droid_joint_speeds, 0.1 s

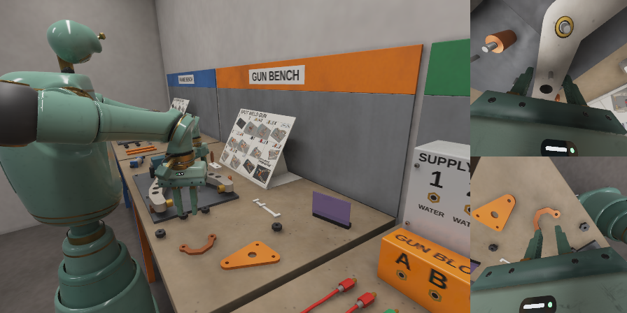R joints 70 106 -78 132 113 -89 -7, 272 -449 969, 0 0 -100, -87 50 0, 26. L joints 74 4 -83 84 98 -104 49, 448 -68 902, 6 -11 -99, 89 46 0, 59. Torso joints 342. Base. Camera 117 -1027 1287, 44 85 -30, 88 -48 -6

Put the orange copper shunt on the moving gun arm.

[-0.13, -0.17, -0.04, -0.28, -0.15, 0.17, 0.58, 0.66, 0.20, 0.10, 0.03, 0.25, 0.23, -0.15, 0.20, 0.46, 0.000, 0.000, 0.000, 0.00]
